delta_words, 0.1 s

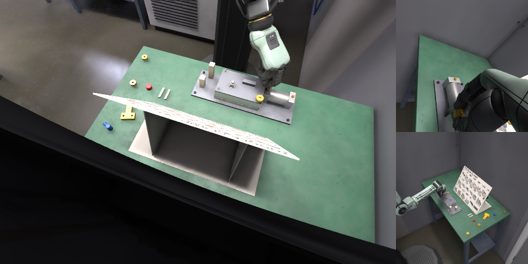R 221 507 422, 2 100 -2, 51 -2 -86, 12, tips 19 40 148, 31 72 150, 7 72 149, -13 51 68. Base. Camera 1405, -1 92 40, 100 1 0

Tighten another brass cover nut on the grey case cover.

R right 1 up 1 cw 9 close 12t504531488i497485494m500486494r500500500
